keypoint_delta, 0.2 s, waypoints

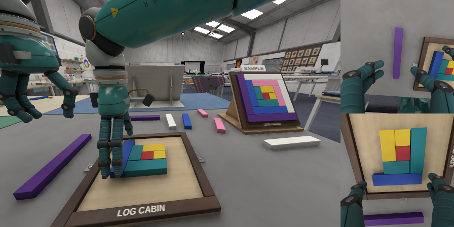R -118 169 239, 0 100 1, 11 1 -99, 126, tips 0 -75 145, 12 74 147, -12 74 147. L -280 85 248, 0 100 0, 99 0 15, 57, tips 0 38 145, 12 -36 147, -12 -37 147. Base. Camera 217, 0 33 94, 100 0 0

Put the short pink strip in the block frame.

R500493501500501499500500499t500500500i500499500m500499500 L500500500505500501496500499t500500500i500500500m500500500
